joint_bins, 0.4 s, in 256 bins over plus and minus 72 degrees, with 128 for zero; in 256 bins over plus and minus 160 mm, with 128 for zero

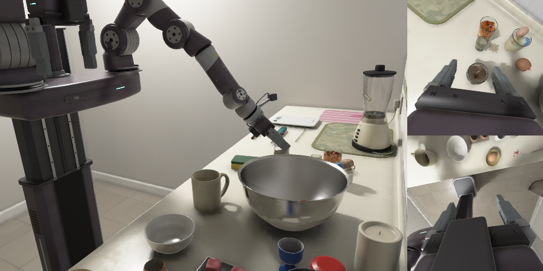R joints 12 2 0 124 0 53 -12, 340 -246 412, 0 0 -100, 0 -100 0, 94. L joints 12 41 81 25 -124 16 -41, 588 349 94, 60 35 -72, 52 -86 1, 80. Torso joints 930. Camera 875 -654 457, -48 82 -31, 87 50 -5

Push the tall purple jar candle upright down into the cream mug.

128 128 128 128 128 128 128 255 127 128 127 130 130 129 127 217 128
